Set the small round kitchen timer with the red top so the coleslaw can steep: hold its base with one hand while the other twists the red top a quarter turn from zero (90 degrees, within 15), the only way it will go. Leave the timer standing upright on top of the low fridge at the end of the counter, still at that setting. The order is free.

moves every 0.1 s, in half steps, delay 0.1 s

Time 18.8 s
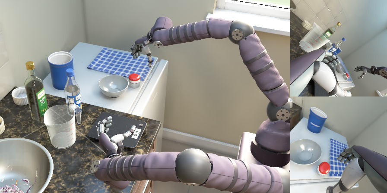C538 R506745633500600500430500572088t515491639i520594640m504594641r488594636l473597621e600666563 L484742513544500590590500456091t515511639i521406640m503405640r487405636l473403620e538686412

hold
hold
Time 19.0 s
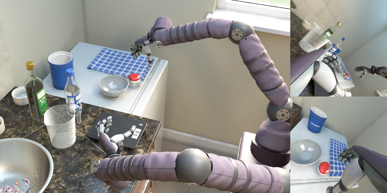C538 R506745633500600500430500572088t515491639i520594640m504594641r488594636l473597621e600666563 L484742513544500590590500456091t515511639i521406640m503405640r487405636l473403620e538686412

hold
hold
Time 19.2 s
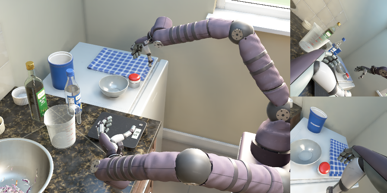C538 R506745633500600500430500572088t515491639i520594640m504594641r488594636l473597621e600666563 L484742513544500590590500456091t515511639i521406640m503405640r487405636l473403620e538686412

hold
hold
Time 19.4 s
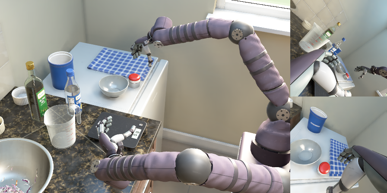C538 R506745633500600500430500572088t515491639i520594640m504594641r488594636l473597621e600666563 L484742513544500590590500456091t515511639i521406640m503405640r487405636l473403620e538686412

done
